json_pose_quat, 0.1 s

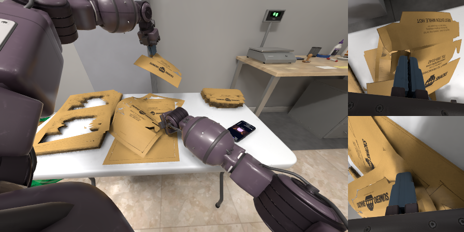R 630 396 17, 20 67 -72, -22 -68 -69, 0. L 798 643 310, 36 15 -92, 37 -93 -1, 2. Camera 332 58 416, 59 54 -60, 68 -74 0
{"right": {"position": [0.630, 0.396, 0.017], "rotation": [0.371, -0.916, 0.140, -0.051], "gripper": 0.000}, "left": {"position": [0.798, 0.643, 0.310], "rotation": [0.040, -0.962, -0.186, -0.194], "gripper": 0.002}}

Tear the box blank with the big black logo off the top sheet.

{"right": {"position": [0.631, 0.396, 0.011], "rotation": [0.367, -0.918, 0.142, -0.048]}, "left": {"position": [0.804, 0.613, 0.265], "rotation": [0.029, -0.972, -0.187, -0.140], "gripper": 0.000}}
